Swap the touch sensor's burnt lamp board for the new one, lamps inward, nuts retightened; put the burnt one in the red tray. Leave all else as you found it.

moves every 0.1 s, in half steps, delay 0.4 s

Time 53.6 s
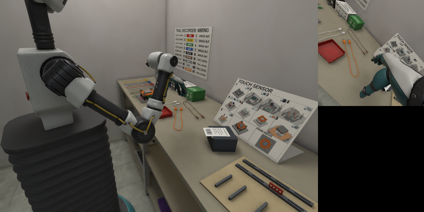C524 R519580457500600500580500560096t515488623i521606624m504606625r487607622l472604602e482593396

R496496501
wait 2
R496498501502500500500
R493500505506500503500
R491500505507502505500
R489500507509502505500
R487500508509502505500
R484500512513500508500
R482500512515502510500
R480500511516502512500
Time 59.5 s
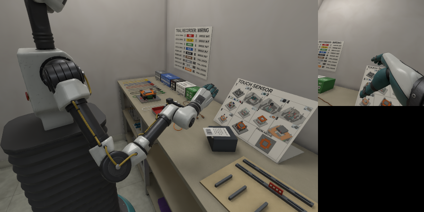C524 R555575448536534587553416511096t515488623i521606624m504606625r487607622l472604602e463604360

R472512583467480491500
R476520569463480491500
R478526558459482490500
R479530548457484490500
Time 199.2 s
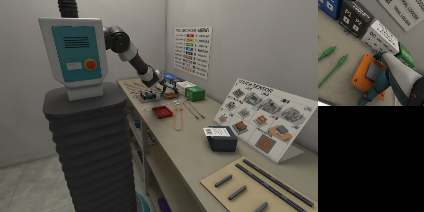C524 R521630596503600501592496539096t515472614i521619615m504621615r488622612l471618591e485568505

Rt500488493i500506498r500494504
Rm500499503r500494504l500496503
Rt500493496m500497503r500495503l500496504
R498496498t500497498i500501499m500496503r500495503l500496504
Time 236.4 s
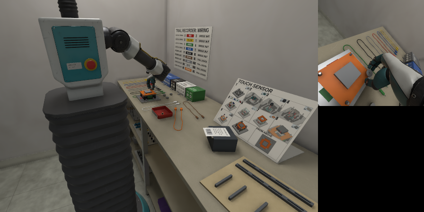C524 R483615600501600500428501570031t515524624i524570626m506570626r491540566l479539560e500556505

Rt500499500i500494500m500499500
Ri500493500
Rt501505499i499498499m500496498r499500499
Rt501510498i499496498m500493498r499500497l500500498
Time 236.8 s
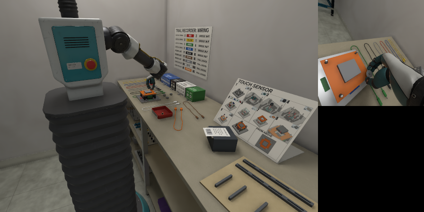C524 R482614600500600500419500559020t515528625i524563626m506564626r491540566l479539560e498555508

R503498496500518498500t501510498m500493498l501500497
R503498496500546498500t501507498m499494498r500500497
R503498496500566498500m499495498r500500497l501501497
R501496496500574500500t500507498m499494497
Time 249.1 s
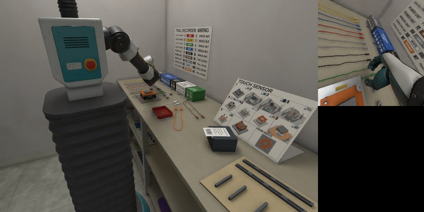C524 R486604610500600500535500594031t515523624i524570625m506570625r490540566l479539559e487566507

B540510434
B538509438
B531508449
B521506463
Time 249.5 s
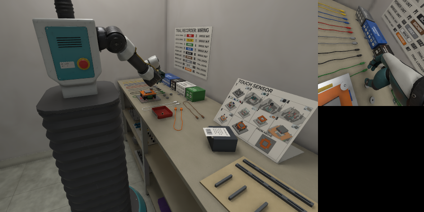C524 R504604606500600500550500587031t515523624i524570625m506570625r490540566l479539559e488566504

B510503482
hold
hold
hold
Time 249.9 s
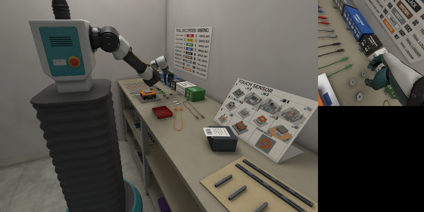C524 R520604601500600500563500578031t515523624i524570625m506570625r490540566l479539559e489566502

hold
hold
hold
hold
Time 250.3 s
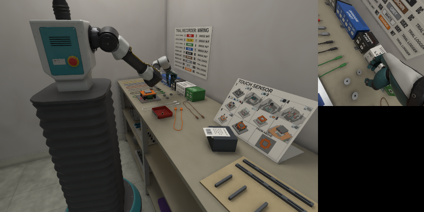C524 R524604599500600500565500576031t515523624i524570625m506570625r490540566l479539559e490566501

hold
R507504511500480500500
R515516524500460500500
R515536524502446500500
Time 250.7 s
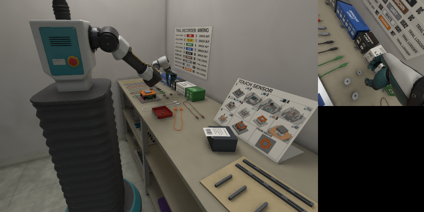C524 R524604599500600500565500576031t515523624i524570625m506570625r490540566l479539559e489566502

R508554513502440500500
R503564506502438500500
R502560502502442498500
R500552500502448498500
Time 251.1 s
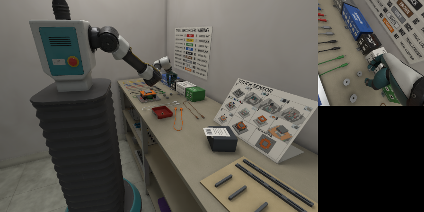C524 R526606602500600499551501586031t515523624i524570625m506570625r490540566l479539559e489564505

R498530498500468500500
R496508499500486500500
hold
hold
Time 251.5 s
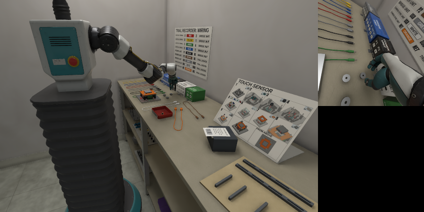C524 R527619604500600500513500599031t515523624i524570625m506570625r490540566l479539559e488561510

hold
hold
hold
R497494495
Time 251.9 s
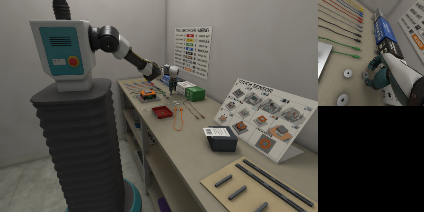C524 R527622604500600500502500600031t515523624i524570625m506570625r490540566l479539559e488559512

hold
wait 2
R498508498
R500520498
R498528500
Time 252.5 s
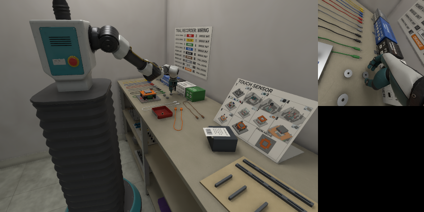C524 R527622604500600500502500600031t515523624i524570625m506570625r490540566l479539559e488560512

R498524500
R496516497
R497510495
hold
hold
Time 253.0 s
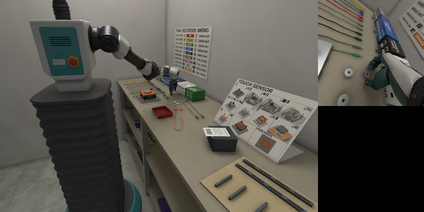C524 R527627605500600500502500600031t515523624i524570625m506570625r490540566l479539559e485558516

hold
Rt500505500i500495500m500495500
hold
Rt500505500i500495500m500495500
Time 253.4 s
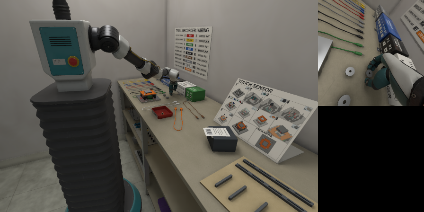C524 R527630605500600500502500600031t515523624i524570625m506570625r490540566l479539559e484558517

Rt500505500i500495500m500495500
Ri500495500m500495500
Rt500499500i500494500m500500499
Rt501505498i499498499m500498498
Rt501511497i499497498m500496498r500500498l500501498
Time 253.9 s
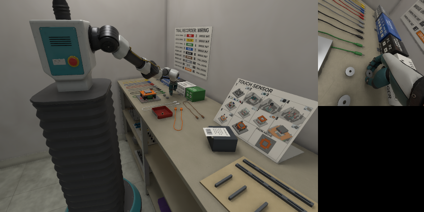C524 R527629605500600500502500600021t515528625i524564625m506565625r490540566l479539559e484558517

Rt501512497r500500497l501500497
Rt501510498r500500497l501501497
Ri499496499m499495499r500500497l501501497
Rr500500497
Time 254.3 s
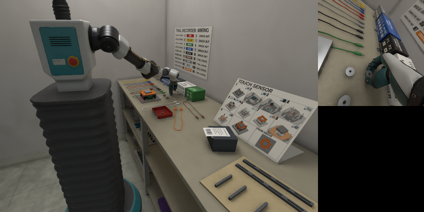C524 R527629605500600500502500600020t515527625i524561626m507564625r490540566l479539559e484558517

Rr500500497l500500498
Rm500495498r500500497l500500498
hold
R497492495r500501498l500501498
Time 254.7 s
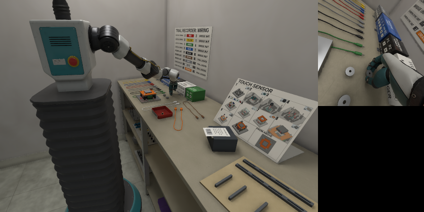C524 R527629605500600500502500600018t515530624i524563625m506564625r490540562l479540555e484558517

R499476496t500510497i499495499m500495498r500501498
R495452495502494500500
R480422485502464500500r499501499l500501499
R457402472500432500500t501511497m500494498
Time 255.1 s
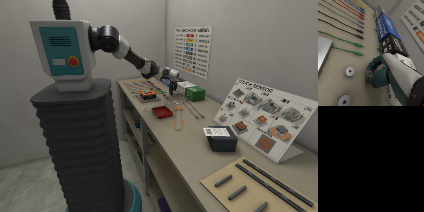C524 R527629605500600500502500600018t515530624i524562625m506563625r490540559l479540553e484558517

R429406456500408500500t501512497i499495498r500501499
R405430442500402500500i499494498m500493497r500501499
R388460432500398502500
R383480429500398502500r500501499
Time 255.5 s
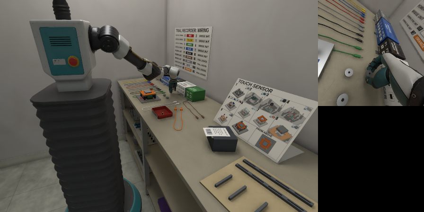C524 R526622604500600500494500600018t515530624i524562626m506563625r490541557l478541552e489559512

R383492429500400502500t501513496
R381496427498398502500
R381496429497400504500
R384496432497402504500
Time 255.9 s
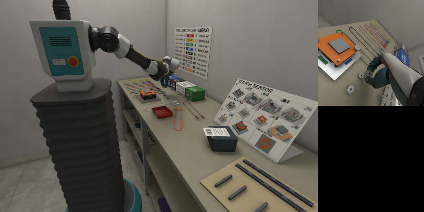C524 R509608594501600501435500576018t515530624i524562625m507563625r490542556l478542551e498556502

R397498439498414502500
R416500450498428502500
R450502471498458502500
R477504489500482502500
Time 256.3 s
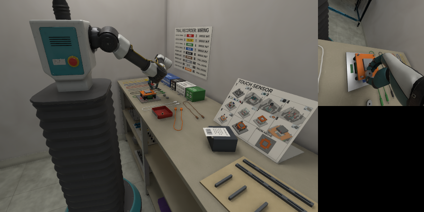C524 R484608578500600501400500509017t515530624i524562625m507563625r490543556l478542551e493562501

hold
hold
hold
hold
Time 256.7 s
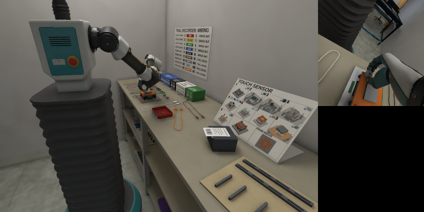C524 R470608570500600500405500469017t515530624i524562625m507563625r490543556l478542551e486568503

hold
hold
hold
R500498500
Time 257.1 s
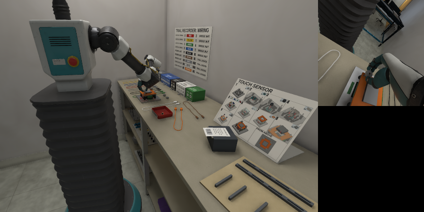C524 R470609570499600500405499468017t515530624i524562625m507563625r490543556l478542551e486568503

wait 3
R498500498t501516496i499493498m499492497
R498504498t501516495m499491496
R498506498
R498506498t501516495
R498508498
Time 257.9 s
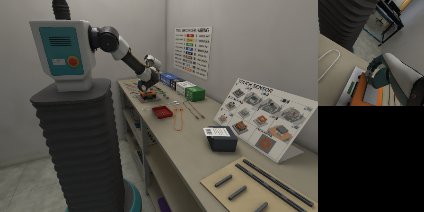C524 R470609570499600500405499468017t515530624i524562625m507563625r490543556l478542551e486568503

R498508498
hold
hold
hold
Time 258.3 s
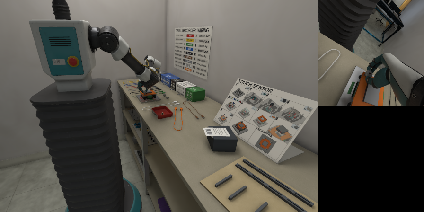C524 R470611570499600500405499468017t515530624i524562625m506563625r490543556l478542551e485568503

R498500498
R498504498t500515496i499494498m500492497
R498506498
R496504497500508498500
R498502498500546498500
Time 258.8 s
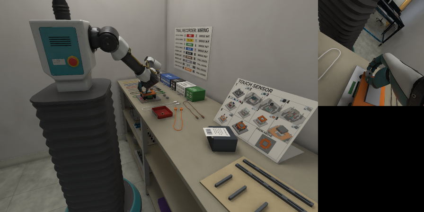C524 R470612570499600500405499468017t515530624i524562625m506563625r490543556l478542551e485569503

R498498498500588500500
R498498498500612500500
R498498498500610500500t501512497i499496499m500493498
R498498498500578500500t501505499i500498500m500497499
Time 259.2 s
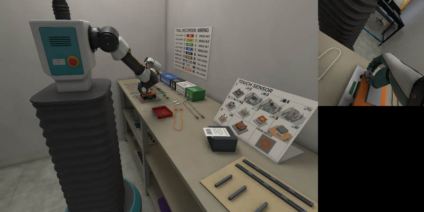C524 R470614570500600500404500472017t514529624i524561625m506563625r490543556l478542551e487569500

R498498498502536502500t501499500i500501500m500500499
R498498500t501497500i500503500m500502500
Rt501495500i500505500m500504500
Rt501494500i500507500m500506500r500499504l500498502
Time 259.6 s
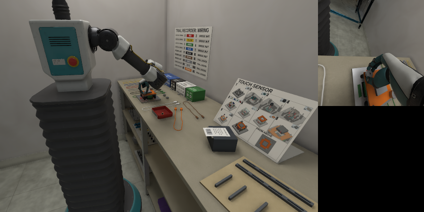C524 R470614570501600499406501534017t513530624i524561625m506564625r490543556l478542551e498564486

Rt501496500m500504500r500499503l501497503
Rt501498500r500498507l501498505
Rt501500500r500499504
R496500501503496506500l500500503
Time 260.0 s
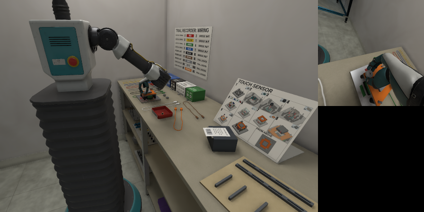C524 R470614570499600500413499548025t513526624i524566625m507567625r490543556l478542551e502562481

R496502501508492513500r500500502
R498500502508492513500l500500502
Rr500500502
Rr500500502l500500502
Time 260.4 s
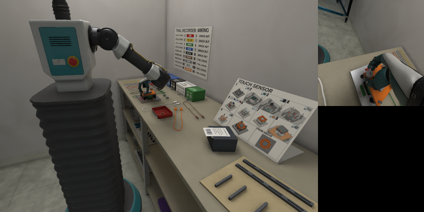C524 R470614570499600500412499548032t514523624i524570625m507570625r490541562l479539556e502562481

hold
R496498499
R488498496
R469498490
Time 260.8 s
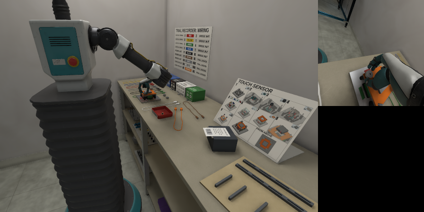C524 R470614570492600504411491544032t515523624i524570625m507570625r490541564l479539558e503560481

R453498491
R446496511
R455496532t501506499
R481496548t499507499
R514498546t497507499
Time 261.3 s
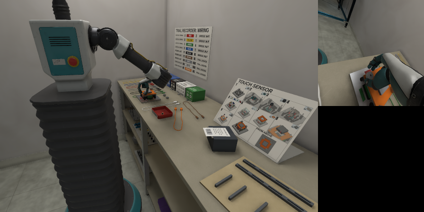C524 R466615569492600504411491544035t514520625i524570625m507570625r490541566l478539559e502563480

R543498524t495503500
R553500495t495499500
R543500464t496496501
R517500450t499491502
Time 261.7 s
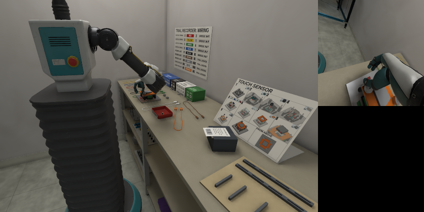C524 R460614574492600504411491545029t519526624i524570625m507570625r490541566l478539559e493570486

R483498451t503489502
R453498471t508493501
R443496504t509499500
R451496534t507504500
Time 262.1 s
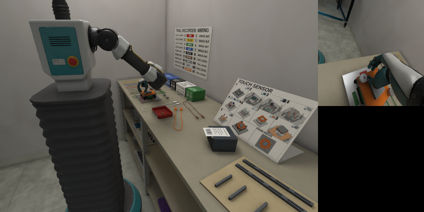C524 R468614575492600504411491544022t511533622i524570625m507570625r490541566l478539559e499564485

R483498550t503506500
R516500545t499507500
R545500522t496504499
R555500494t493500500
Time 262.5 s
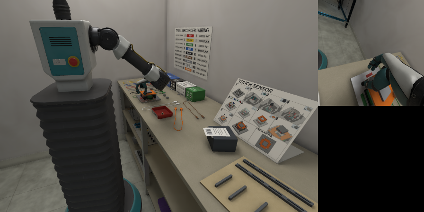C524 R463615569492600504411491544038t515516625i524570625m507570625r490541566l478539559e499565480

R545500464t493494501
R519502448t496488502
R483500451t502485503
R454498469t507490502
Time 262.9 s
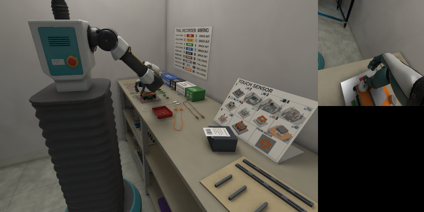C524 R464614577492600504411491544022t519533623i524570625m507570625r490541566l478539559e496567487

R441496502t508497501
R451496532t507503500
R483498550t503506499
R516500545t499508499
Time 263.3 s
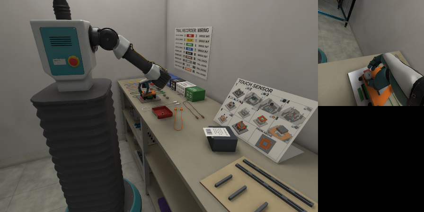C524 R468615570492600504411491544034t508521624i524570625m507570625r490541566l478539559e502562481

R545500524t494507499
R555500495t491501500
R547500466t491494501
R527502451t495488503
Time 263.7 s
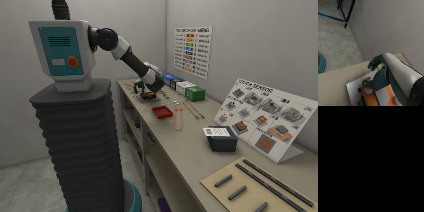C524 R460615574492600504411491545034t523521624i524570625m507570625r490541566l478539559e493570486

R509502461t501485503
Rt506489502
Rt504497501
Rt502502500
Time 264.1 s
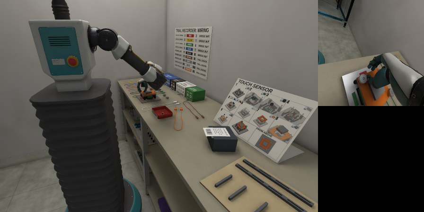C524 R468615574492600505411491544022t509533622i524570625m507570625r490541566l478539559e501562483

hold
Rt501503499
R502498500
R500498502
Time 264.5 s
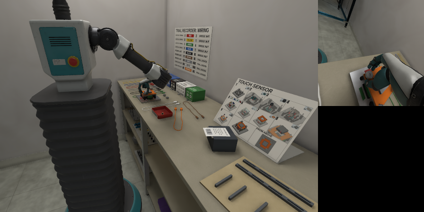C524 R469615570492600504411491544036t513519625i524570625m507570625r490541566l478539559e502561481

Rt500501500
R498498500
hold
hold
